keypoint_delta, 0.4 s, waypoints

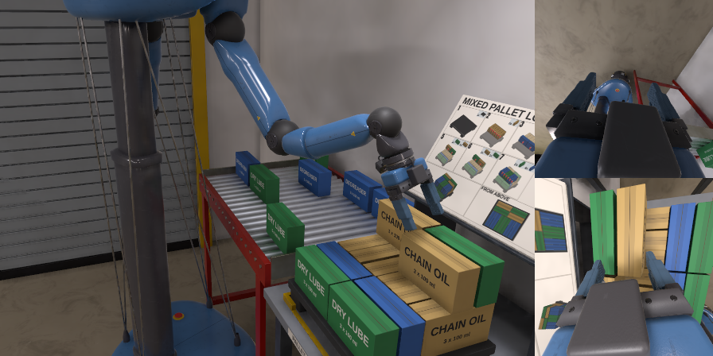R 347 426 925, 40 87 -29, -83 21 -51, 76. L -612 532 2132, 0 100 0, 91 0 42, 94. Base. Camera 687, 0 34 94, 100 -1 0

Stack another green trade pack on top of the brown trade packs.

R476499622493500579552500519 L500500500 B500500500
